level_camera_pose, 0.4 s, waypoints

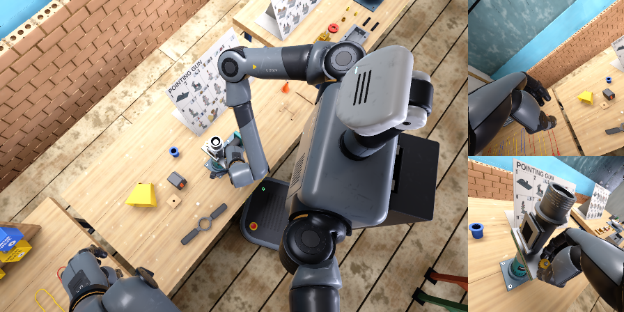R -26 1118 324, -17 98 1, 3 0 100, 18, tips 17 30 123, 25 64 124, 6 63 124, -13 40 65. L -264 643 -44, 0 100 0, 80 0 -59, 32, tips 17 -23 124, 26 -71 125, 6 -71 124, -13 -40 66. Base. Camera 1302, 0 96 29, 100 0 0
R494779331483598501503500600018t500500500i500500500m500500500r500500500 L434661239500600500580500441032t500500500i500500500m500500500r500500500 B500500500

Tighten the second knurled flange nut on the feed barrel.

R494779331484598507540500592001t501509497i500496498m500497499r500500498 L434661239500600500580500440031t500501500i500499500
